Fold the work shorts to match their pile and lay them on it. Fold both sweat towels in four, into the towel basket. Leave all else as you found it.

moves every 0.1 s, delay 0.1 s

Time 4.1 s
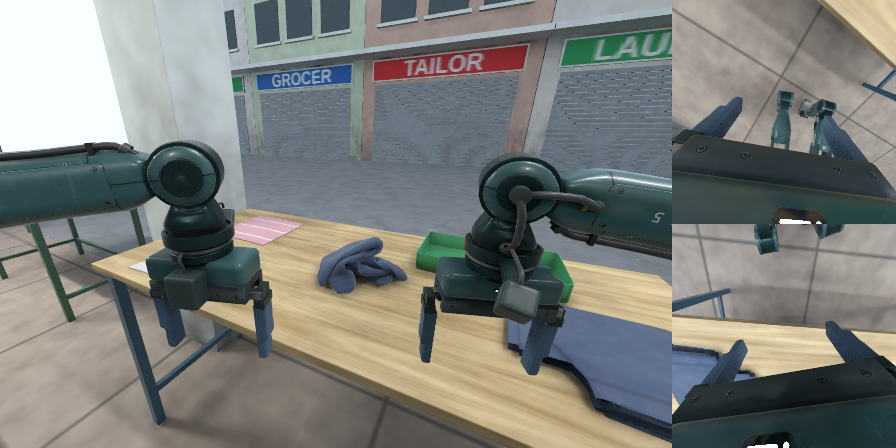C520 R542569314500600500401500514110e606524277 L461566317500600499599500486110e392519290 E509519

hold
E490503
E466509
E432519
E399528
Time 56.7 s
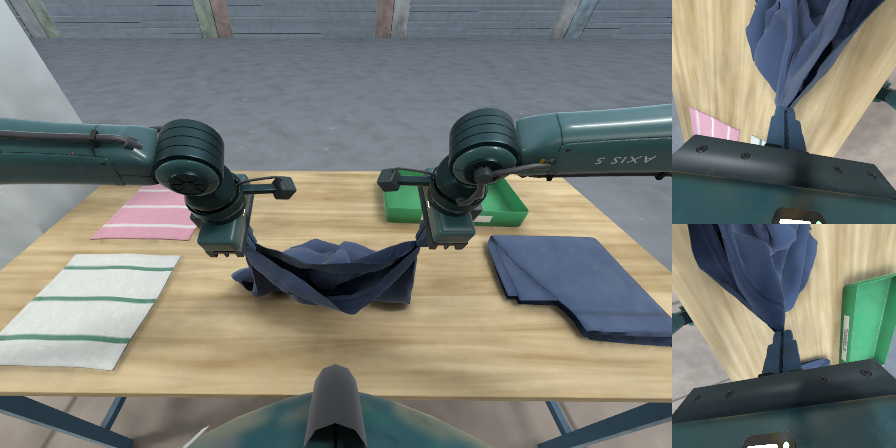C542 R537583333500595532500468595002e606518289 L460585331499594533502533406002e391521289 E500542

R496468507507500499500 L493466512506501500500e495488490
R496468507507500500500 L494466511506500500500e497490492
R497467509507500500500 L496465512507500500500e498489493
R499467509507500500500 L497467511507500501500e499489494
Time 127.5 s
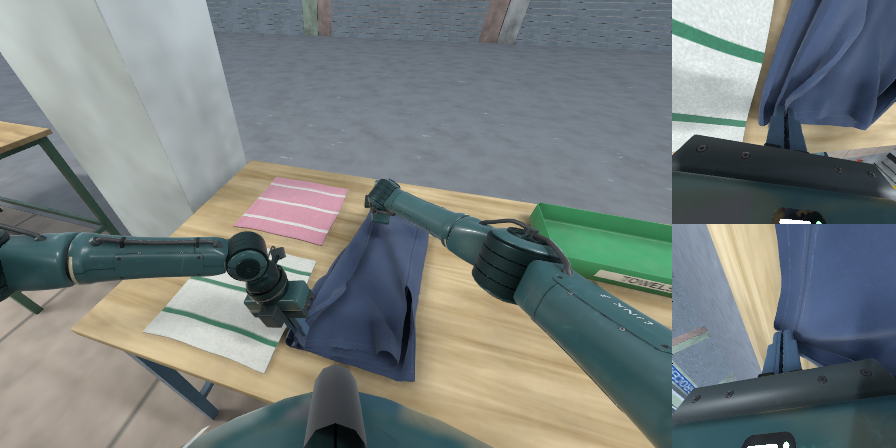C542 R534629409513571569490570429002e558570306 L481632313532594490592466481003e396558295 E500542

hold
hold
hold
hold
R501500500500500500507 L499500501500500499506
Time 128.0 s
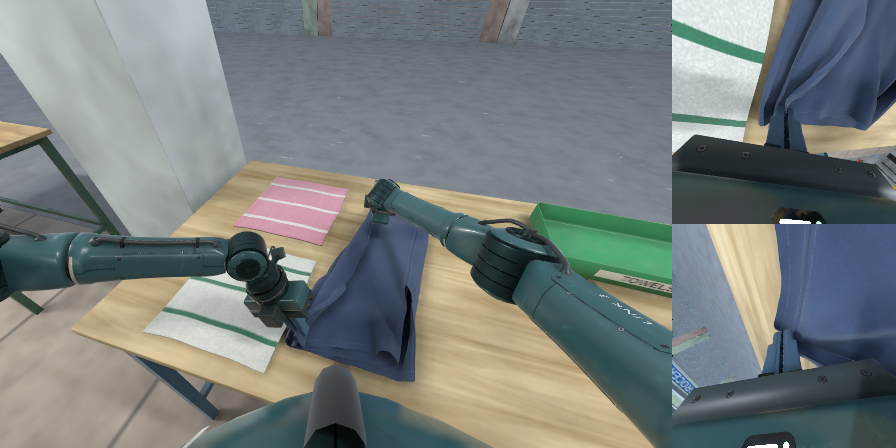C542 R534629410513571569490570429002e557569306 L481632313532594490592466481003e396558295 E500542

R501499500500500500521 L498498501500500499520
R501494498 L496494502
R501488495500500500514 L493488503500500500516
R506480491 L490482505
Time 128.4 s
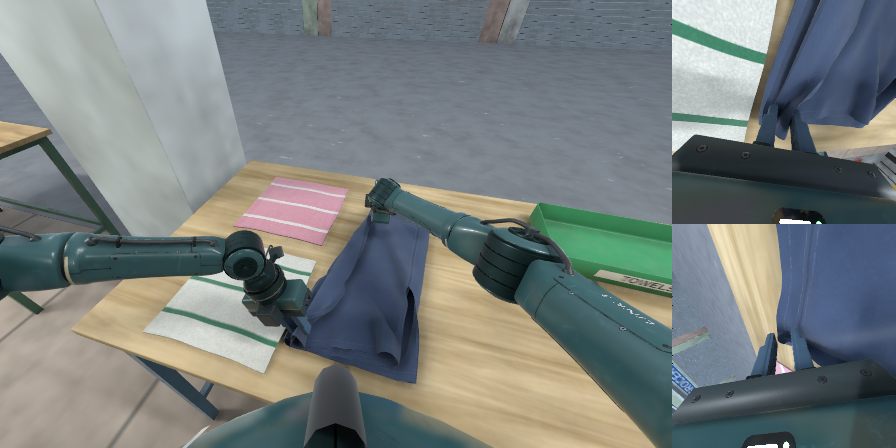C542 R534628409513571569490570429023e559569306 L480630313533594490592466482023e395557294 E500542

R511475487499498499500 L488478507500501501497
R518474483497495496500e542487497 L489476509501502501500
R524475479495491493500 L489476511501504501500
R528478476493489491500 L491479512501505501500
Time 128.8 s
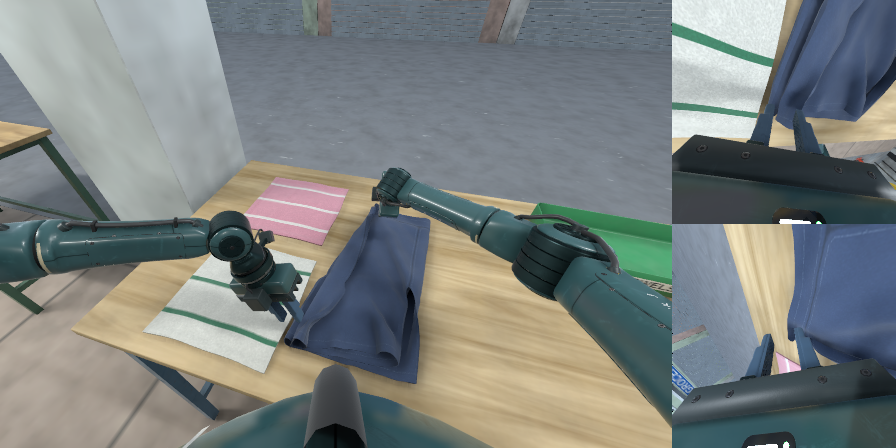C542 R539618404512572568494569428030e573566305 L476622316532594491592466480027e392552292 E500542

R531479474493488491504 L492481513502504501500
R532480474493488491500 L493483512502504501500
R533480473493488491500 L492483512502505501497e500489501
R532480474493488491500 L493482513502505501500e501488502
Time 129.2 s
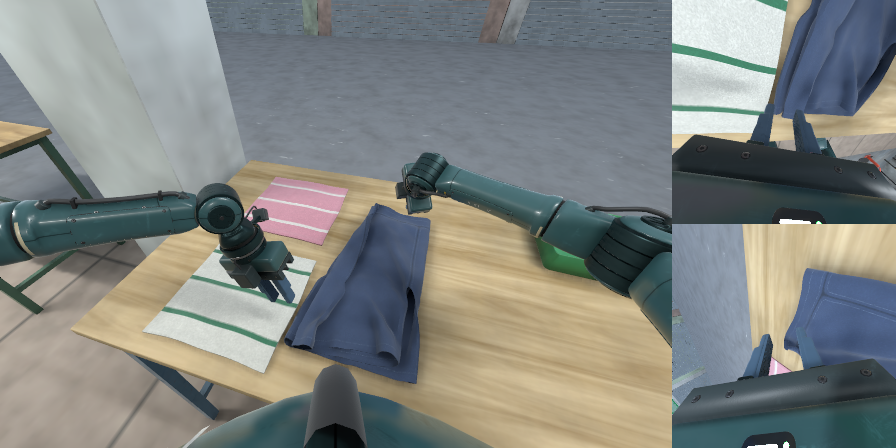C542 R551609394511577563514562423034e591560301 L472613321531595491591468473027e390548292 E500542

R532480474493488491500 L493483513502504501500
R532480474493488491500 L493483512502504501500
R533479474493489490504 L492482512502504501500
R533480474493489490500 L493482512502505501500
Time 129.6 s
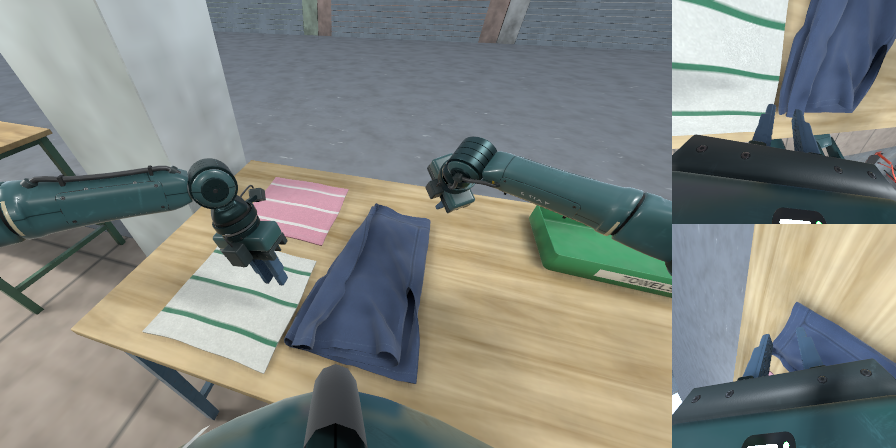C542 R564600383510581558535551422034e605553293 L469606327529595491589470467024e390544292 E500542

R532480474493488491500 L493482513502505501496
R533479474493488491500 L493482512501505502500
R532480474493489491500 L493483512501504502500
R525484480494491493500 L495486510502503501500
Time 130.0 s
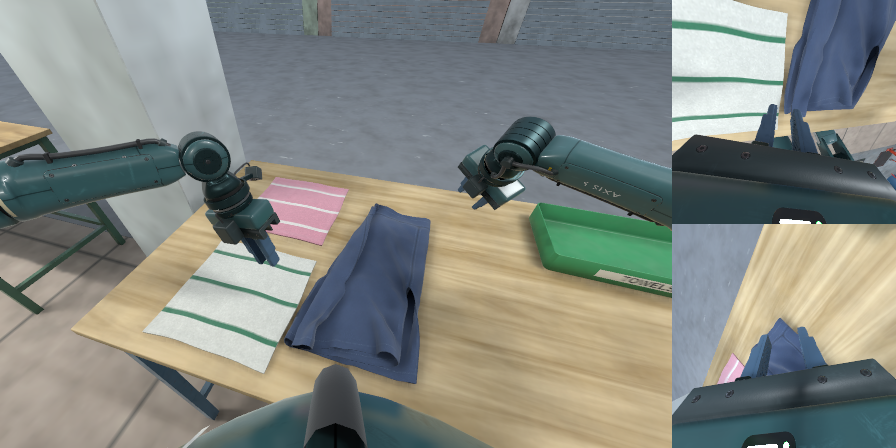C542 R578591372513585552554538425038e616547283 L466598332527596492587472459020e391541293 E500542

R518488486496493495500 L496490508
R510494493 L497495504500501500500
R504498497499499499500 L499499501500501500500
hold
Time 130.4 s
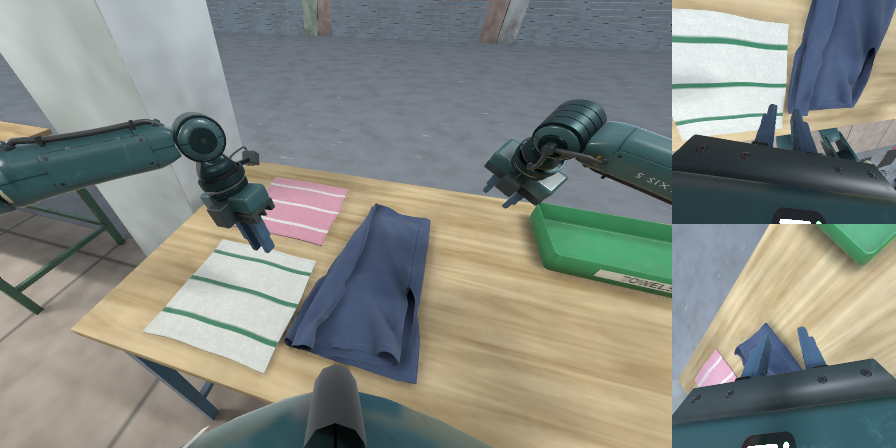C542 R586586365514586548564529429038e620544277 L464594335526596492586474456020e391539293 E500542

hold
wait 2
R500500501
hold
R500500501
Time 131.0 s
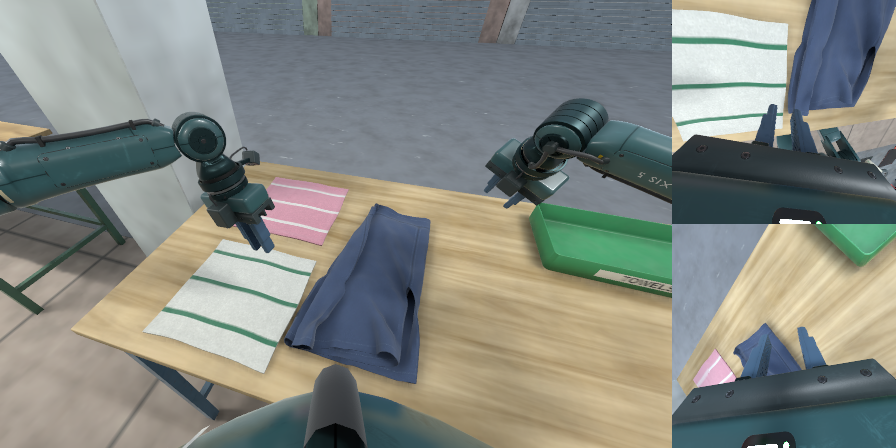C542 R586585365514587548564529429038e620544277 L464594335526596493586474456020e391539293 E500542

hold
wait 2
R492503504500498500500 L503501498501499502500
R484506508500496500500 L506504495501498504505
R474510513500493499500e488501516 L509507492502498506500
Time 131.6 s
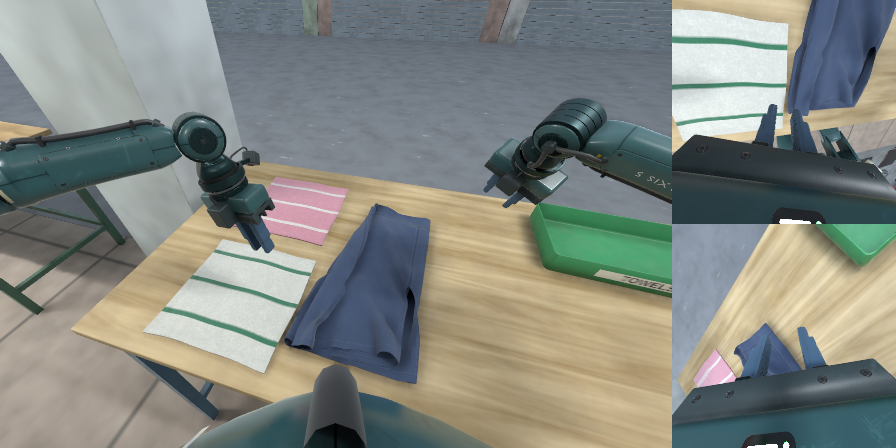C542 R585586366514587548565529430038e620544278 L464594335525597493586475456020e392539293 E500542

R468513516500492499500 L511508490502497508506
R464513518500491499500 L512508489502497509500
R464514518499491499500 L513509488502497509504
R463514519499490499500 L513508488503496509500
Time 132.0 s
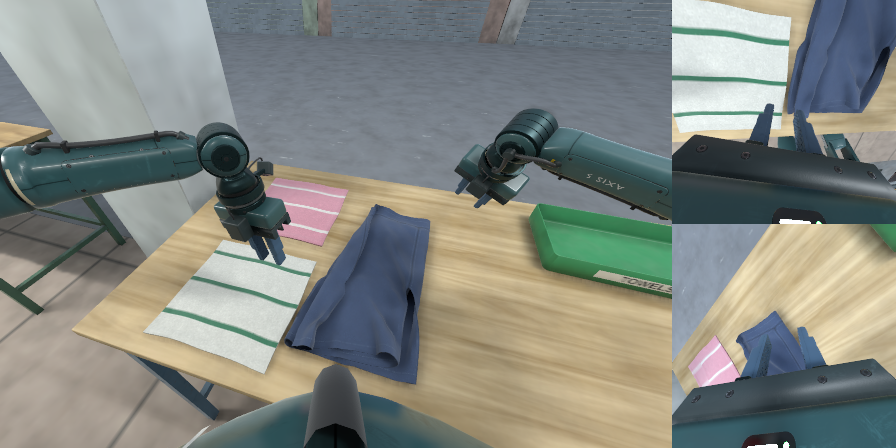C542 R573591372509587549573528437038e613546286 L469598331514599496590486459029e396538297 E500542

R463514518500490500500 L512509488503496509503
R463513518500490500500 L512508488503497508500e520493511
R464513518500491499500e473504520 L513508488502497508504
R464513518500491499500 L513508488502497509500
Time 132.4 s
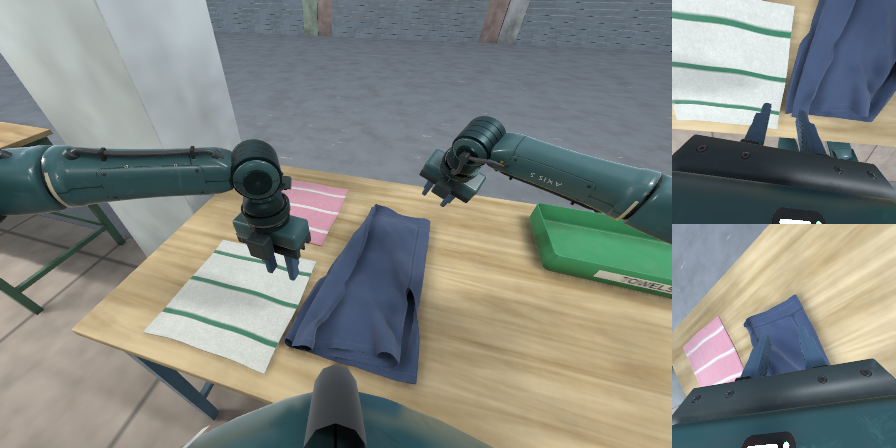C542 R557597380503587549581526448038e603549296 L474601326501600501593499463036e403536301 E500542

R463513519500491499500 L513508488502496509503
R464515518500491500500 L512509488503496509500
R465516517500490500500 L512510488503497509500
R468518516500491500500 L512514489503498508500
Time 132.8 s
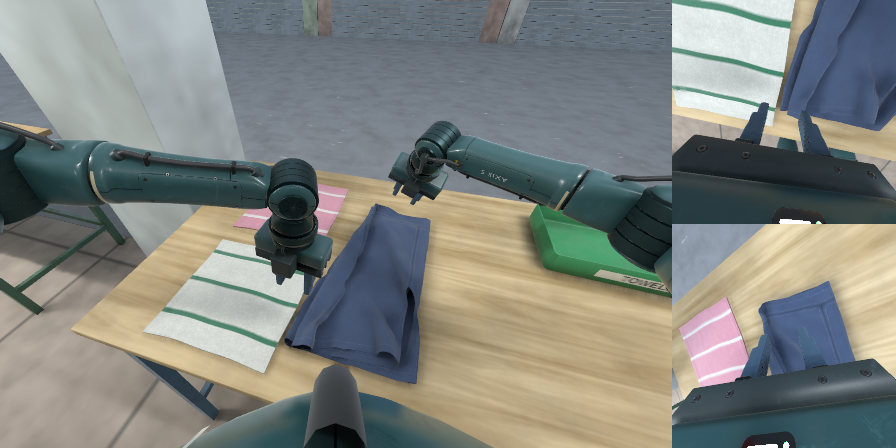C542 R542603388497588548588525459038e589551303 L479604321488599504594513469043e414535306 E500542

R469521515501491500500 L512520489502498508500
R473527513501492500500 L512527489502499509500
R478530511501493500500 L511530490503499509503
R483527508501494500500 L509527492503500507500
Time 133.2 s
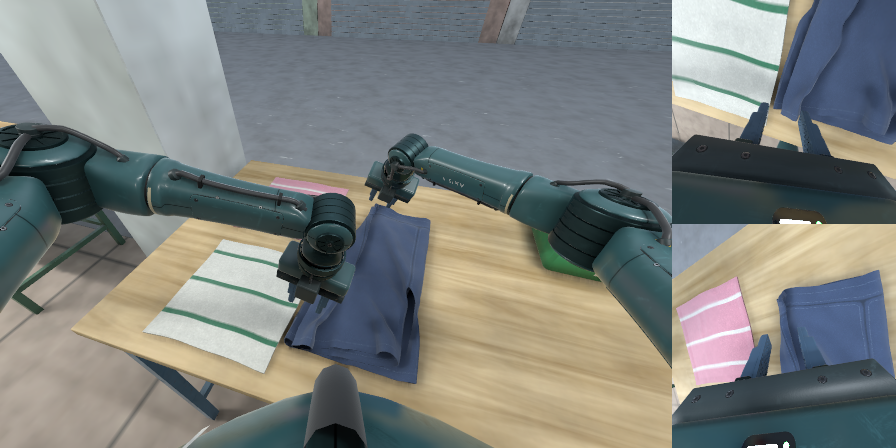C542 R529612394491588547592525471038e576556308 L485613316475597507592526472043e427538310 E500542

R487520505501496500500 L507521494502500505500
R493510503501498500500 L504511497501500503500
hold
L500500500
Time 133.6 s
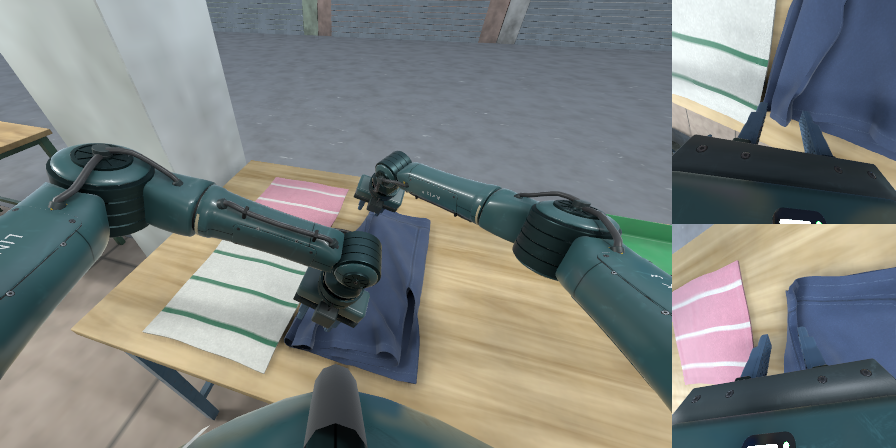C542 R523621397488587547594525477038e568560308 L487621314467594510590535473046e436544311 E500542

hold
R500501500
R501503500 L500502500
R500505500 L500504500
R500506500 L500506500
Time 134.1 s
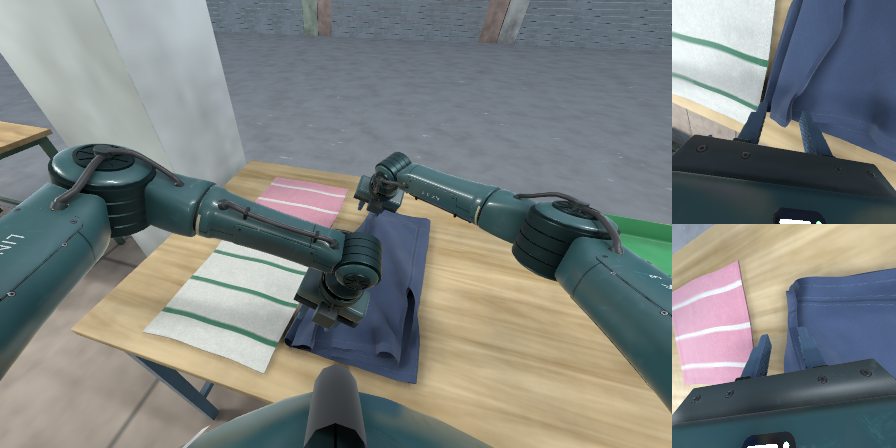C542 R523621397488587548594525477038e568560308 L487622314467594510590534473046e436544311 E500542

R500506500 L500506500
R500506501 L500506500
R500506501 L500505500
R500506500 L500505500
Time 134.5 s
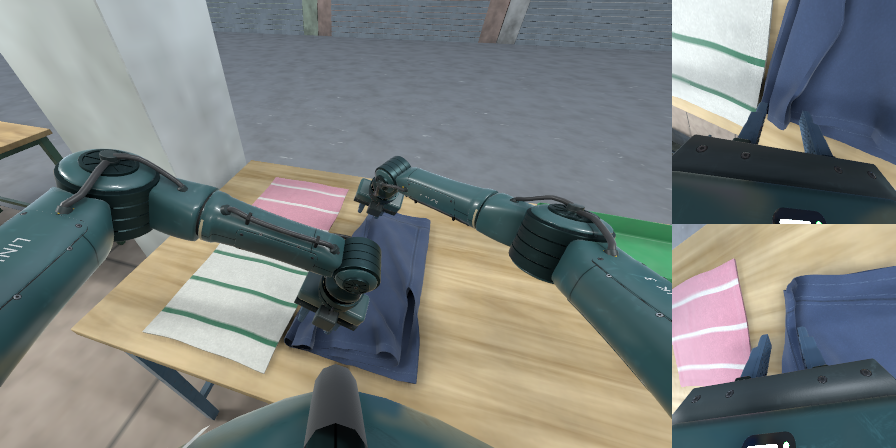C542 R523624397488587547594525477038e567561308 L487624314467594510590534473046e436545311 E500542

R500505500 L500505501
R500505500 L500506500
R500506501 L500506500
R501506501 L500505500
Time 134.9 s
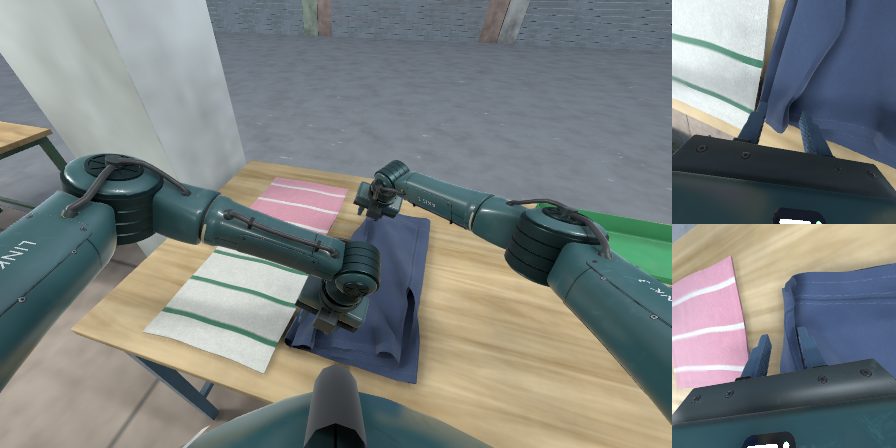C542 R523626397488587547594525477038e567563308 L487626314467594510590535473046e436547311 E500542

R500506500 L500505500
R500506500 L500505500e501501500
R500506500 L500506501e500501500
R500506500 L500505501e501501500
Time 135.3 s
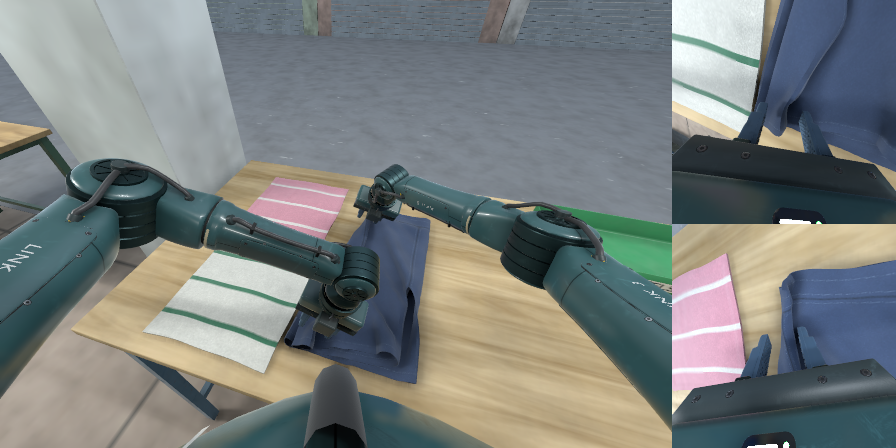C542 R524629397488587547594525477038e565564308 L487629314467594510590534473046e437548311 E500542

R500506500 L500505500499500500500e501501500
R500506501 L500505500
R500505501 L500505500
L500504500
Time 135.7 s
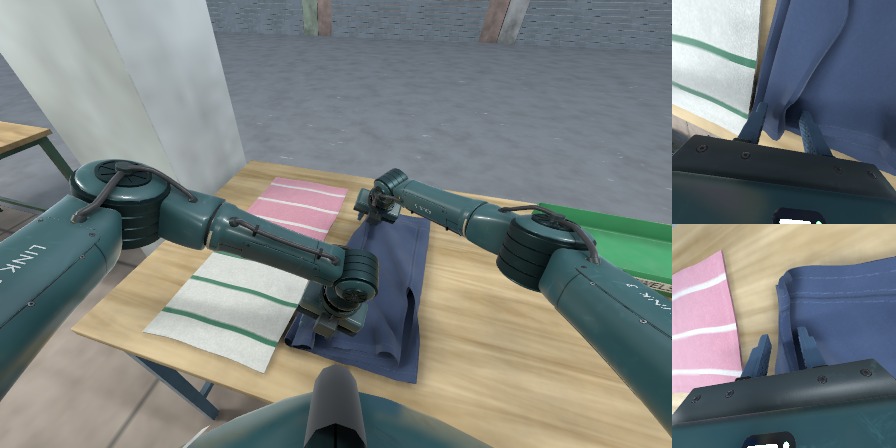C542 R524631397488587547594525477038e564565307 L487631314467594509590534473046e437548311 E500542

R500501500
L500500500
hold
R500500500500500500496 L500500500500500500493
L499500500
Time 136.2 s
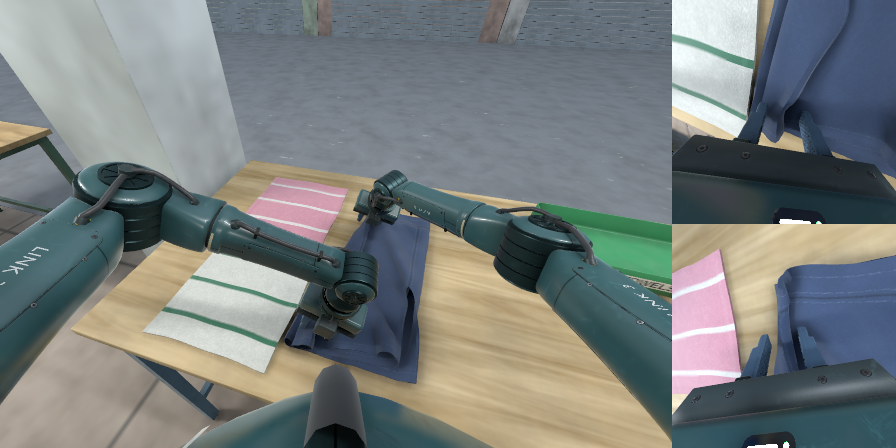C542 R524632398488587547594525477038e564565307 L487632314467594509590534473046e438549311 E500542

R500500500500500500490 L498501501500500500487
R499501500 L498501501
R499501500500500500495 L498501501500500500493
L498501501
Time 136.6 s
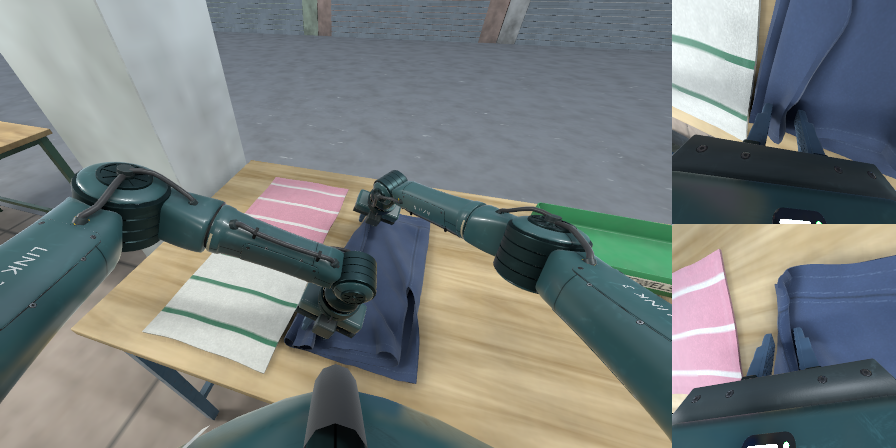C542 R523632398488587547594525477028e563565307 L487632314467594509590534473032e437549311 E500542

R500500500500499501493 L498501501501500500494
R500501501 L498501500
R500501501500500500495 L498501500500500499494
R499501500 L498502501
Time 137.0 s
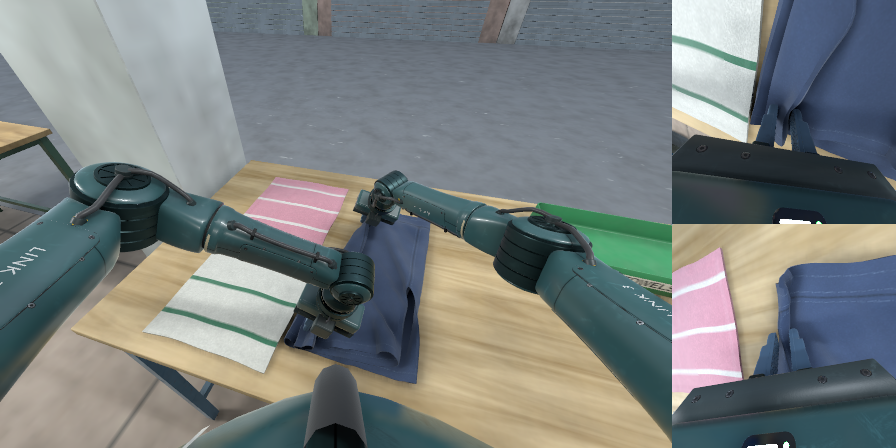C542 R523633398487587547594526478016e563566307 L486632315467594510590534473019e436549311 E500542

R499500500500500500497 L498502501500500500495
R499501500
R499501500500500500495 L498501501500500500495
L498501501
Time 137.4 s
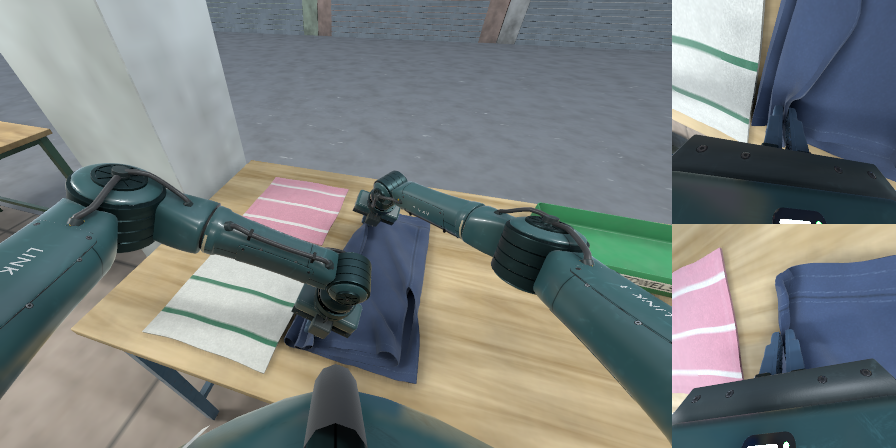C542 R523633398487587547594526478006e563566307 L485633315468594510590534473006e436549311 E500542

L498501501
hold
hold
hold
R501496500499500499500 L501495499500500498500
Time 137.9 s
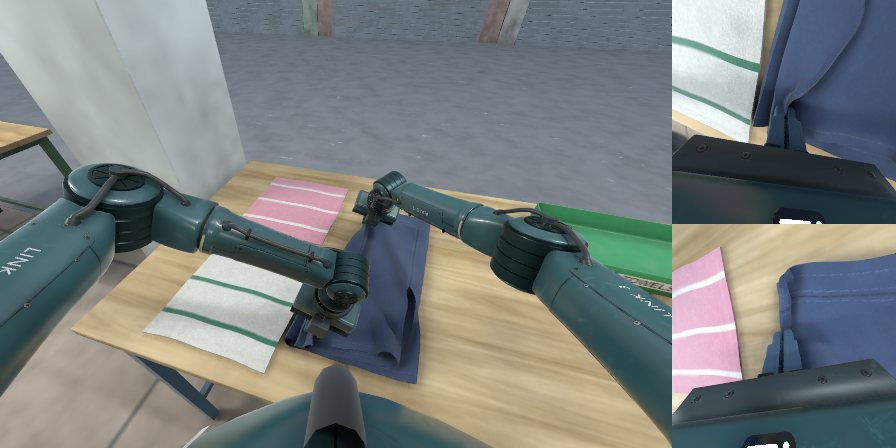C542 R523633398487587547594526478002e563566307 L485633315468594510590534473002e435549311 E500542

R503492499 L504488498499500496500
R506486498499501498500 L508479497498500493500
R509482498499501497500 L511473496497500491500
R512480497499501497500 L514471495496500490500
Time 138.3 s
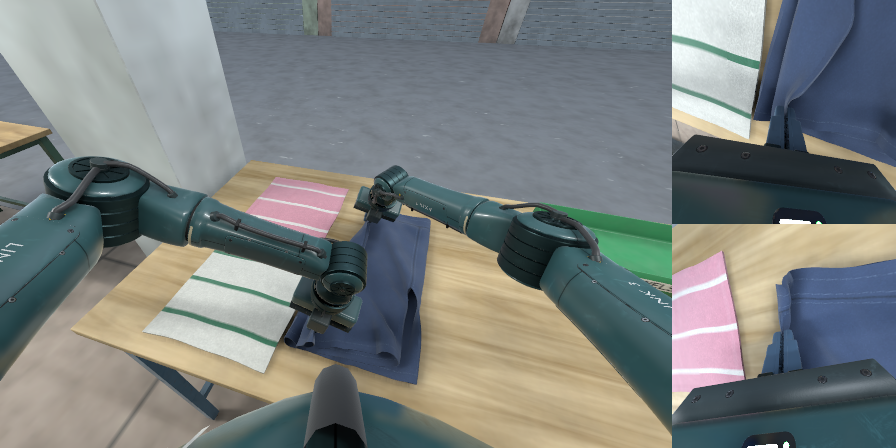C542 R524629397490588546594523477002e565564308 L487627314475596508592526472002e432547311 E500542

R513482495499501497500 L517473493496500490500
R517482495500501497500 L521473493497500489500e496488500
R520483494500500497500e522489498 L524475492497500489500e497491500
R521484494500500497500 L524475492496500489500e499494500
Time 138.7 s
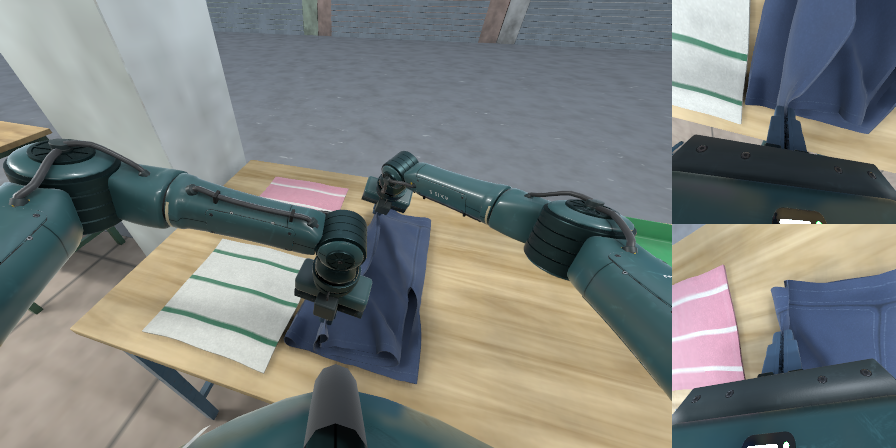C542 R531620395494589546595519476002e572559308 L495614312490599504595511471002e428541310 E500542

R521484493499501497500 L524476492496500489500
R520485493499501497500 L523477492496500489500
R520483494500501497500 L523475492496500489500
R520484494500501497500 L524475492497501489500
